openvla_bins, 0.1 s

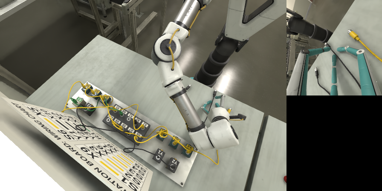R 373 32 731, 34 -36 87, -25 86 45, 25, tips 0 -22 200, 16 9 199, -15 8 199. Base. Camera 688, -2 -46 -89

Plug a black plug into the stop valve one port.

128 129 130 128 128 128 41 128 128 128 125 123 127 128 123 127 128 128 128
